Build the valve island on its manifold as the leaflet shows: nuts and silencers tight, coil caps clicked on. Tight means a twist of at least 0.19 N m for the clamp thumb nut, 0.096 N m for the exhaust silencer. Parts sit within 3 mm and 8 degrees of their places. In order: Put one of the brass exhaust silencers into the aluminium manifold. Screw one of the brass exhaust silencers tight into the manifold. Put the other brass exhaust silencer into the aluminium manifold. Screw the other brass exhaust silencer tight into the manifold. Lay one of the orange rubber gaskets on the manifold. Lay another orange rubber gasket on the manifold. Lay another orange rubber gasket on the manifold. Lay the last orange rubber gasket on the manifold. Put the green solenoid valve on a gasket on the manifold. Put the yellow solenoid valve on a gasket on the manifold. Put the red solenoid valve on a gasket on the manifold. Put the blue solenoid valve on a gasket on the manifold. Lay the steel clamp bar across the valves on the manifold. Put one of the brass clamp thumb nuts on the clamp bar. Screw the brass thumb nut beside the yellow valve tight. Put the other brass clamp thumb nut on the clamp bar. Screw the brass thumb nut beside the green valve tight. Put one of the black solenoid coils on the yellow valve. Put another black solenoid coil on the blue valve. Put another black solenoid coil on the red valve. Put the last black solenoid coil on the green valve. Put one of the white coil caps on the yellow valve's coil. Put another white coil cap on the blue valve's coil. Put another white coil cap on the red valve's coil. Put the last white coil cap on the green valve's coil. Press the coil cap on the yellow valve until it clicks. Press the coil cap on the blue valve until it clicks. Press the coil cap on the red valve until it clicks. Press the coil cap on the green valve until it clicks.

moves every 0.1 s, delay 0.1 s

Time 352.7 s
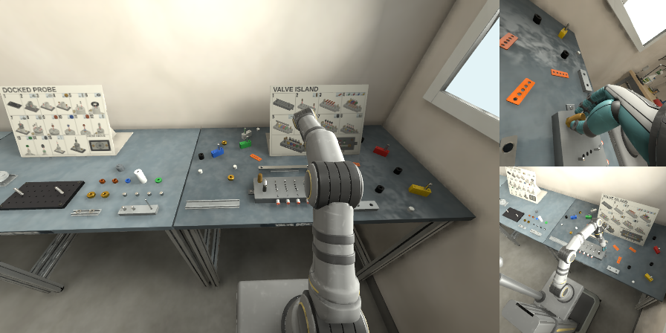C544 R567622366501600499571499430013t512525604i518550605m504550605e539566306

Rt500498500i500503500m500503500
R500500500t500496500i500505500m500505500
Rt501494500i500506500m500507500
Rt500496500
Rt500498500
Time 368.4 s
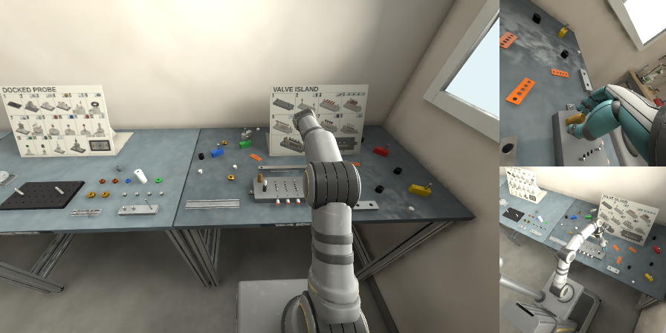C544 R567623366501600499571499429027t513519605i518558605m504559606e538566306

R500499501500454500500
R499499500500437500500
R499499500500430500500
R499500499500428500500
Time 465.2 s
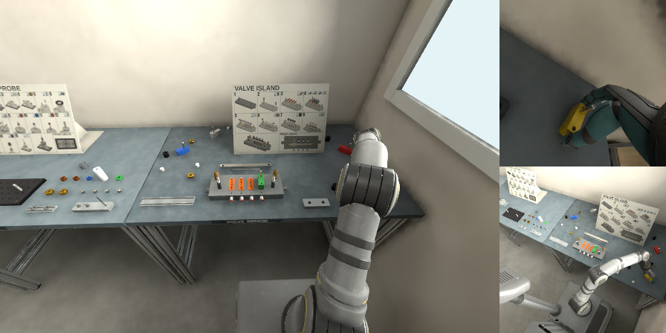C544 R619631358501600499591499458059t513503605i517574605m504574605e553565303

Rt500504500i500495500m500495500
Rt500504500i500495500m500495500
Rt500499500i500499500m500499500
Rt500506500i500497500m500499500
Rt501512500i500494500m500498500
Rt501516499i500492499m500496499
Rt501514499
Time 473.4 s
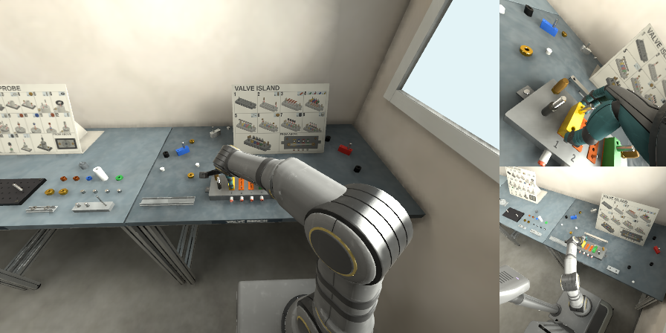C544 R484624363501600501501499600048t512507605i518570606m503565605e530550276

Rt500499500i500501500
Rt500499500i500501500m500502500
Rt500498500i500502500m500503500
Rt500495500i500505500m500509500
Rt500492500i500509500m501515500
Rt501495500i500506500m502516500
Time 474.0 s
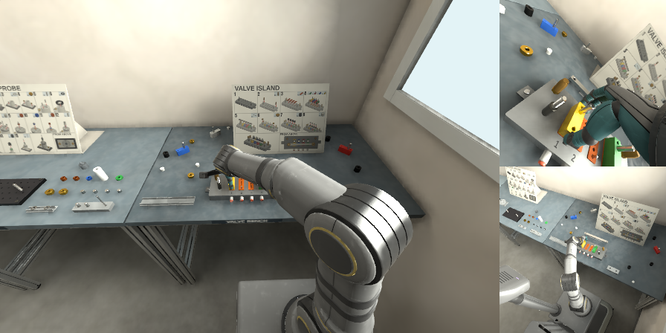C544 R484624363501600501501499600055t512504605i518573606m502569605e530550276

Rt501498500m501507500
Rm501500500
Rt500501500
hold
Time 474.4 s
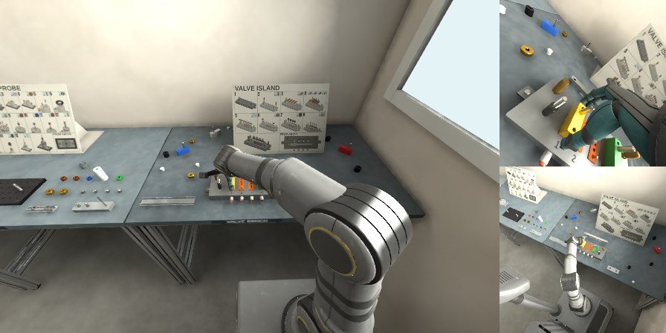C544 R484624363501600501501499600069t513499605i518579606m503580605e530550276

hold
R508488505t500498500i499502500m500502500
R516476510
R533468519
R547468525500499500500
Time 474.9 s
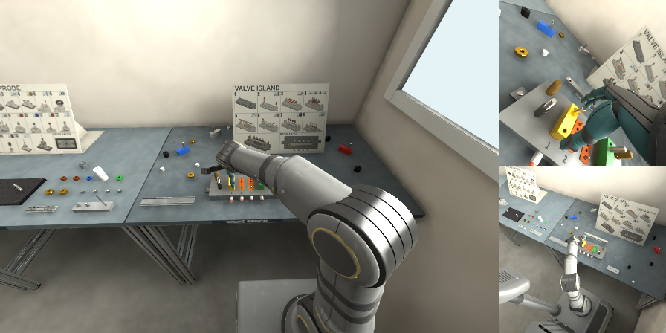C544 R487619365501600501501499600071t512498605i518581606m504581605e531550275

R556471530
R559474531500498500500
R562484531500497500500
R564494529500495500500
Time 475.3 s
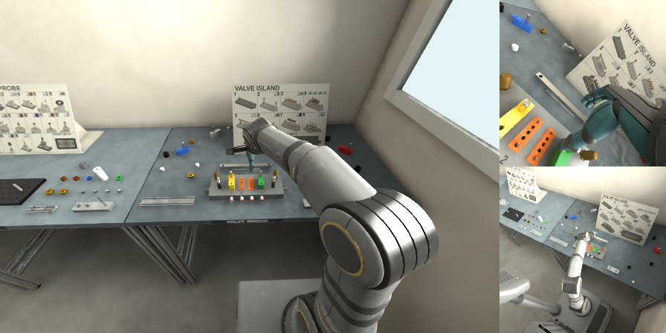C544 R505610374500600501499499600072t512497605i517581606m504581605e534549274

R566502526500493500500
R568505523501491500500
R569506520501489500500
R570507516501487499500
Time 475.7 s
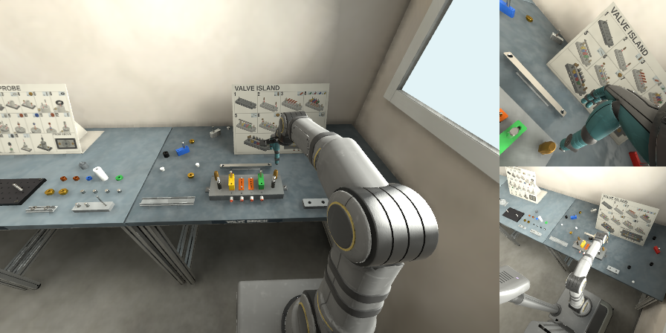C544 R527610382500600501491499600072t512497605i517581606m504581605e537550278

R570507512500484499500
R571508509500481500500
R571506505500478500500
R572506502501475500500
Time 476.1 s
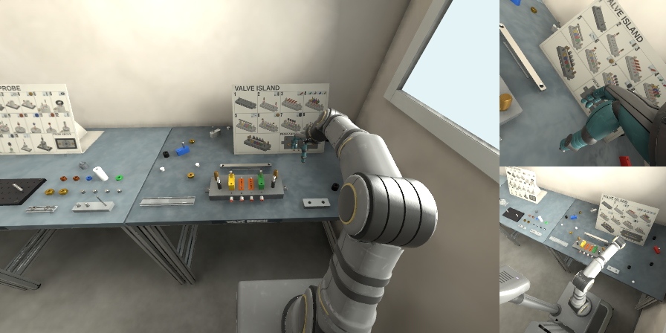C544 R550612386500600501473499596072t512497605i517581606m504581605e544552284

R571506497501472500500
R569508494501470500500
R563510492500470500500
R555510492500472500500
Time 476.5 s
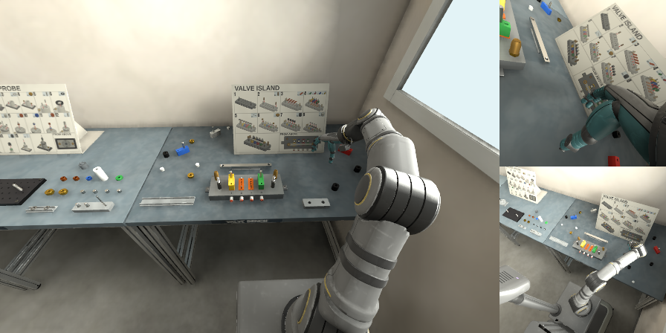C544 R573615385500600502444498583072t512497605i517581606m504581605e556559293

R537508494500480500500
R519504496
hold
hold
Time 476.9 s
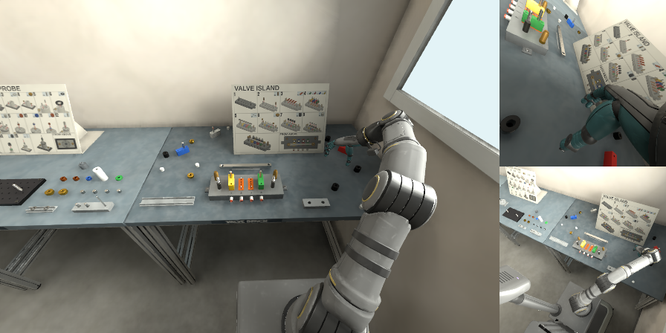C544 R585617383499600502427498568072t512497605i517581606m504581605e566568299

hold
hold
hold
R499500500
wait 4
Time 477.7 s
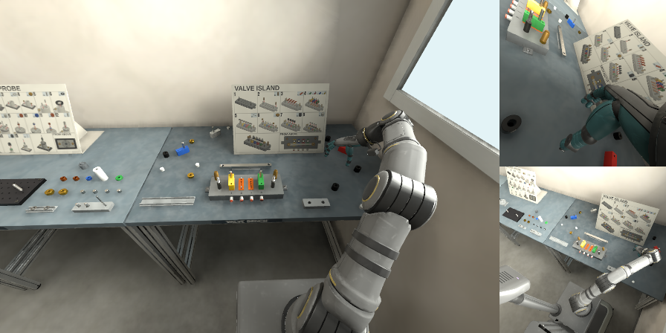C544 R585617383499600502427498568072t512497605i517581606m504581605e566568299

B503498500
B511491500
B523481500
B534472500
B542465500
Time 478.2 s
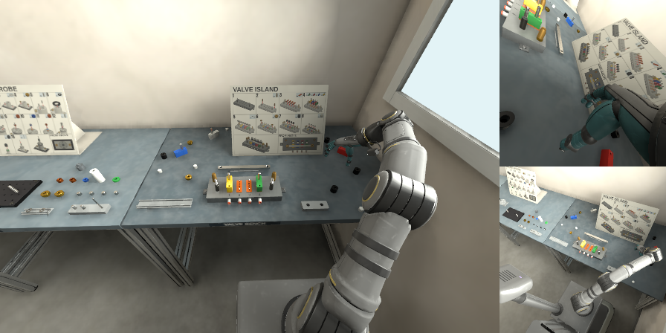C544 R585617383500600502427498569072t512497605i517581606m504581605e568568302

B546462500
B546461500
B543464500
B537470500
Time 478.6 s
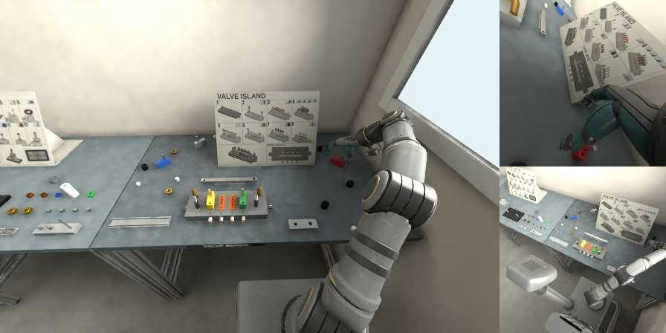C544 R585617383499600502427498568072t512497605i517581606m504581605e566568299

B527478500
B514488500
hold
hold
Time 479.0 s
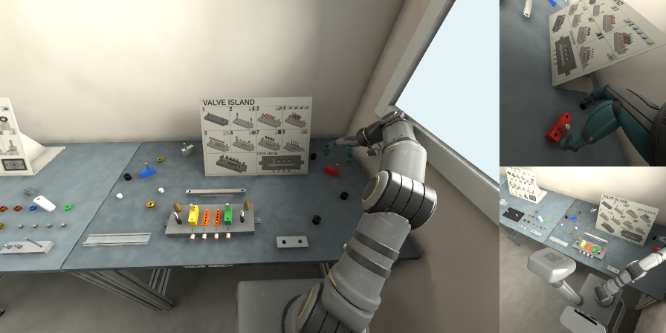C544 R584618382499600501427498568072t512497605i517581606m504581605e566568298

hold
hold
hold
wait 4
R500509500
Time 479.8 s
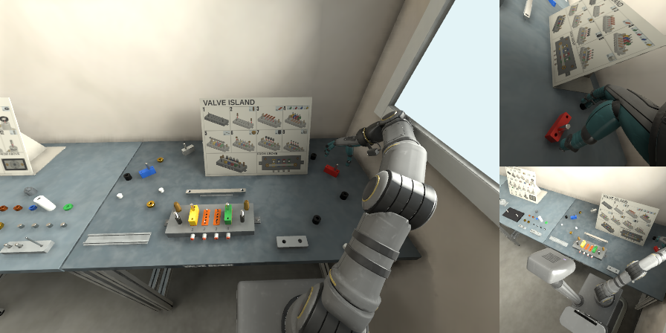C544 R585617383499600502427498568072t512497605i517581606m504581605e566568299

R501519500
R500526500
R500527500
R500526501
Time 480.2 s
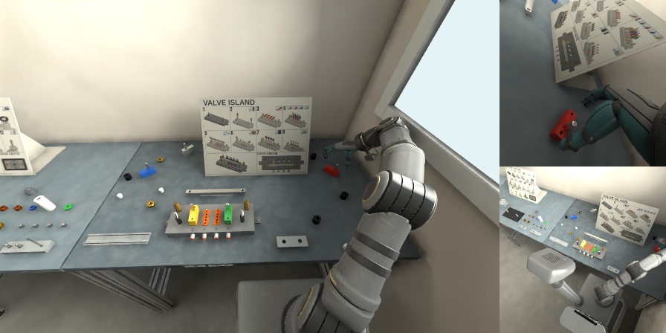C544 R585623383499600502427498568072t512497605i517581606m504581605e567569299

R500524501
R500519501
R500513500
R500507500
